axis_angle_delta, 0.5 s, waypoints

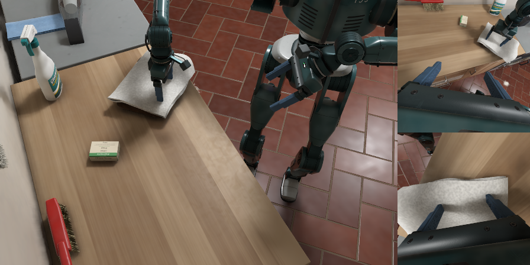R 331 -459 67, 0 1 -100, 100 8 0, 100. L 423 -100 266, 21 -67 -71, -95 -30 0, 101. Camera 1099 -91 940, -57 -18 -80, -32 95 2

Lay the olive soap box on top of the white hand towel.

right position: 0.0 0.0 2.4; rotation: -0.58 -0.81 -0.09 0.1
left position: 0.0 0.0 0.0
